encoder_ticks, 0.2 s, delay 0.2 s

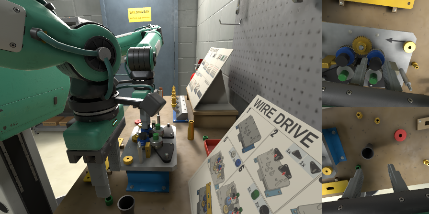R joints 123 39 -125 112 110 -70 50, 534 -188 163, 0 0 -100, 21 -98 0, 48. L joints 105 32 -105 114 -82 78 88, 496 89 131, 0 0 -100, -14 99 0, 31. Torso joints 569. Base. Camera 693 -382 379, -27 90 -36, 96 27 -4
3443,2488,631,3319,3294,1252,2617,48,3238,2410,854,3350,1119,2938,3053,31,569,0,0,2048

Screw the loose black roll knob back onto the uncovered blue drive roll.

3444,2488,631,3319,3295,1252,2617,48,3269,2403,819,3351,1135,2911,3657,31,569,0,0,2048
